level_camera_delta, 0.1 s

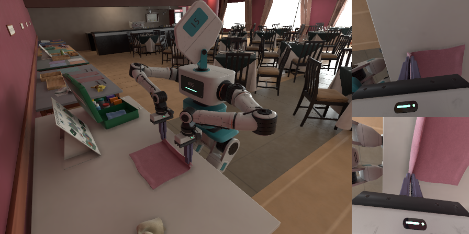R -98 648 947, 0 100 0, -83 0 -56, 5. L 42 647 730, 0 100 0, -83 0 -56, 4. Base. Camera 1500, -2 48 88, 100 3 0

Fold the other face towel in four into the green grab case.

R479475486501500499501 L479475486500500500496 B500500500
